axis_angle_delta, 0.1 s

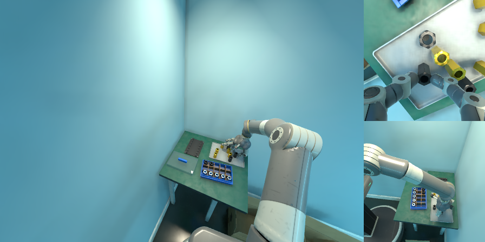R 724 -33 858, 3 4 -100, 57 82 5, 19, tips 0 -22 176, 30 116 164, 0 20 178, -30 120 161. Base. Camera 22 184 1637, 75 25 -62, 32 -95 0

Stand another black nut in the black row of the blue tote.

position: 0.0 0.0 1.2; gripper: 0.4; thumb: 0.0 1.3 -0.5; index: 0.0 -0.6 0.4; middle: 0.0 -2.0 -0.8; ring: 0.0 -0.8 0.6
base: 0.0 0.0 0.0
